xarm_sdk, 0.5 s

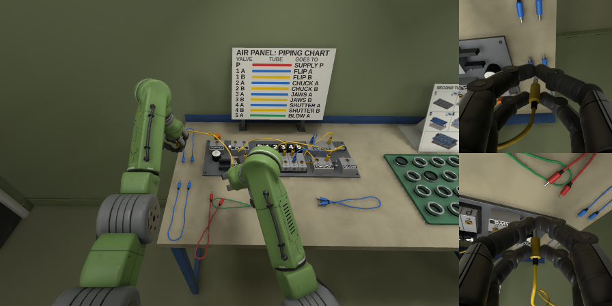R 558 -17 162, 51 20 -84, -37 93 0, 0, tips 18 -6 147, 18 6 148, -18 11 147, -18 -12 146. L 688 193 192, 27 -3 -96, 13 99 1, 0, tips 18 5 146, 18 -7 146, -18 -12 147, -18 11 147. Base. Head 0 46. Camera 113 4 744, 70 0 -72, 0 -100 0
right.set_servo_cartesian([557.7, -16.7, 162.3, -180.0, 33.1, -158.0])
right.set_gripper_position(0)
right.move_thumb(18.1, -5.6, 147.5)
right.move_index(18.4, 5.7, 148.3)
right.move_middle(-18.4, 11.0, 146.7)
right.move_ring(-18.4, -12.1, 146.4)
left.set_servo_cartesian([687.8, 193.4, 192.3, 179.7, 15.6, 172.3])
left.set_gripper_position(0)
left.move_thumb(18.3, 5.4, 145.8)
left.move_index(18.4, -7.0, 145.7)
left.move_middle(-18.4, -12.0, 146.8)
left.move_ring(-18.4, 11.1, 146.8)
base.move(0.0, 0.0, 0.0)
head.move(0.0, 45.7)

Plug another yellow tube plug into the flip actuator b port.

right.set_servo_cartesian([559.5, -19.4, 161.6, -180.2, 33.1, -158.1])
right.move_thumb(18.1, 0.5, 144.7)
right.move_index(18.4, -5.6, 143.4)
right.move_middle(-18.4, 3.4, 143.9)
right.move_ring(-18.4, -4.6, 143.6)
left.set_servo_cartesian([689.9, 190.3, 191.6, 179.5, 15.4, 172.2])
left.move_thumb(18.3, 2.1, 144.2)
left.move_index(18.4, -2.0, 143.2)
left.move_middle(-18.4, -4.4, 143.6)
left.move_ring(-18.4, 3.1, 143.7)
base.move(51.8, -81.1, 0.0)
